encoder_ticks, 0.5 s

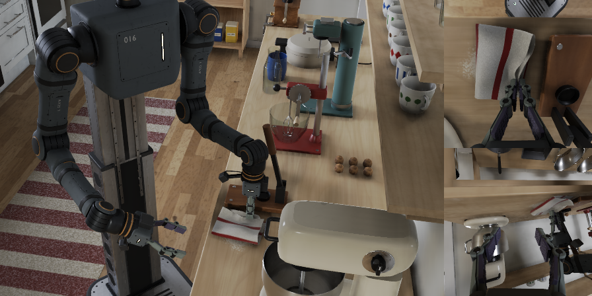R joints -13 11 100 70 -62 -67, 447 -93 1005, 41 78 -48, -82 54 18, 70. L joints -3 -7 101 -7 -98 45, 407 183 942, -1 0 -100, -73 69 1, 2. Torso joints 934. Camera 1395 -634 2078, -67 48 -57, 57 82 1
1898,2175,3185,2845,1337,1291,70,2012,1965,3192,1965,937,2565,2,934

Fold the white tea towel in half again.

1898,2175,3184,2844,1337,1291,70,2033,1968,3203,1980,893,2566,5,934
